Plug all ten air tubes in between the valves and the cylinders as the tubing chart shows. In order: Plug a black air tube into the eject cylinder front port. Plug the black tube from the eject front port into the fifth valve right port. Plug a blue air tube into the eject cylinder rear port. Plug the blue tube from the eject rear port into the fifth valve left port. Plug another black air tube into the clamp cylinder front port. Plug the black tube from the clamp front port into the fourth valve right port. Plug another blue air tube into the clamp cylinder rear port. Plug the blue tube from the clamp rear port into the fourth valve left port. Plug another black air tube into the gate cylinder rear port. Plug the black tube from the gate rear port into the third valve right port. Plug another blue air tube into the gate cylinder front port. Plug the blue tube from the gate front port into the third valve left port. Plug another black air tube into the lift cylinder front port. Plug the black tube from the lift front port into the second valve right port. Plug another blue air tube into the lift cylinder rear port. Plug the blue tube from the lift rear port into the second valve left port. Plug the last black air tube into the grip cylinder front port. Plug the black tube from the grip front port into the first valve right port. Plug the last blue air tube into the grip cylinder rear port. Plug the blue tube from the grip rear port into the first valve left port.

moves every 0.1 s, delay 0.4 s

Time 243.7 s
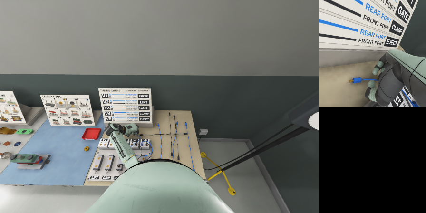C549 R443715363500600499576500565009t523536628i524577631m508552589r487549579e477658273 E500549

R498516503
R499513502
R500509501500499500500
R500506500
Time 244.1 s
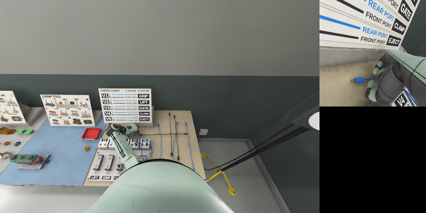C549 R443718364500600500576500565009t523536628i524577631m508552589r487549579e477658273 E500549

R501505500
hold
hold
hold
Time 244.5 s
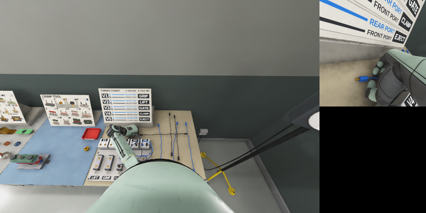C549 R442723364500600500575500566009t523536628i524577631m508552589r487549579e476658274 E500549

Rt499502500i500497500
Rt499504500i500495500
Rt500504500
Ri500495500
Ri500495500
Rt500501500i501495500
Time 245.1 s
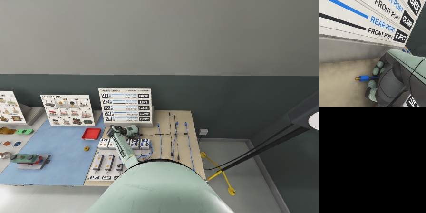C549 R443724364500600500575500566008t522537628i524575630m508552589r487549579e476658274 E500549

Rt500503500i501495500
Rt500504500i501495500
Rt500504500i500495500
Rt500504500i500496500
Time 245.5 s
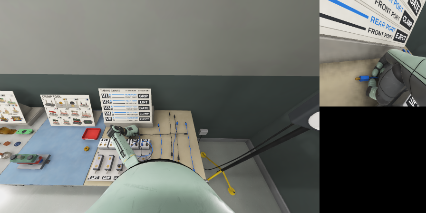C549 R443724364500600500575500566001t522541628i524569630m508552589r487549579e476658274 E500549

Rt500504500i501495499
Rt500505500i501495499
Rt500501499i500499499
Rt500509495i501491495m500500499r500500499
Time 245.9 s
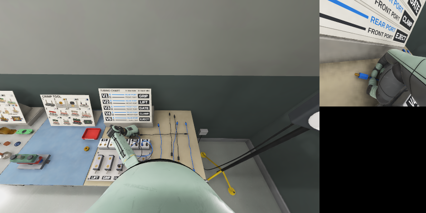C549 R443724364500600500575500566000t522544629i525564631m508552589r487549579e476658274 E500549

Rt502518489i503484489m500500496r500500496
Rt503524485i505478485
Rm500500496r500500496
R500499500t503522486m500500496r500500497
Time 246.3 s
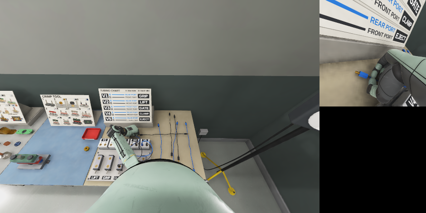C549 R443724364500600500575500566000t523545630i525563631m508552589r487549579e476658274 E500549

R500498500t503522486m500500496r500500497
Rm500500496r500500497
Rm500500496r500501497
Rm500500496r500501497
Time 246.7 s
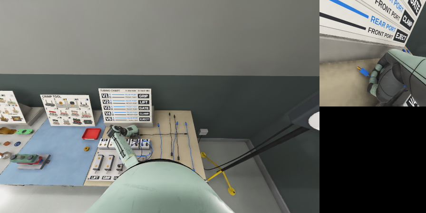C549 R443724364500600500575500566000t523548628i526560629m508552585r487549575e476658274 E500549

Rr500501497
Rm500501498
R500498500m500501498r500501498
R500495500m500502498
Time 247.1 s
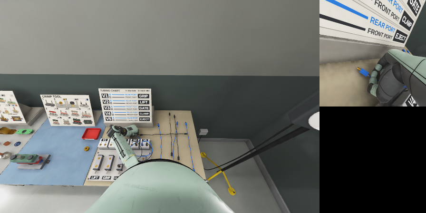C549 R443724364500600500575500566000t523548628i526560630m508552579r487549571e476658274 E500549

R501490499r499502499
R501484499
R500477499
R499472499
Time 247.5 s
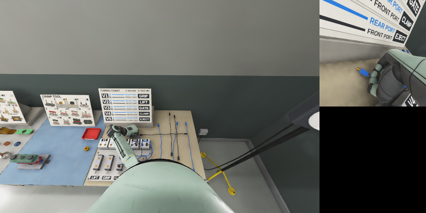C549 R443723364500600500575500566000t523548628i526560629m508553576r487550568e476658274 E500549

R500471499
R500476500
R500484500
R500491500
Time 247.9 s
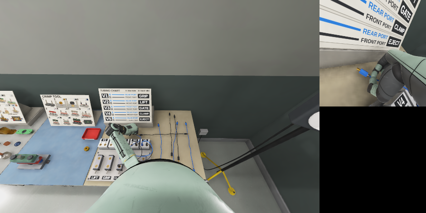C549 R443715364500600500575500566000t523548628i526560629m508554575r486552567e476658273 E500549

hold
hold
hold
hold
